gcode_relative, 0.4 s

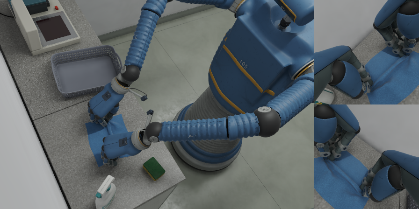R 886 -105 896, 0 0 -100, 100 9 0, 0, tips 26 66 198, 39 81 200, 7 81 199, -22 81 194. L 915 72 896, 0 -1 -100, -92 39 0, 0, tips 25 -66 197, 38 -80 200, 7 -82 198, -22 -81 194. Camera 1194 505 2199, -39 -38 -84, -85 51 16

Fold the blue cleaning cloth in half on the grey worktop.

T1 G91 G1 X-4.6 Y1.1 Z52.4 A0.2 B0.7 C-0.1 S0.0
T2 G91 G1 X-4.2 Y1.0 Z52.3 A0.2 B0.6 C0.0 S0.0
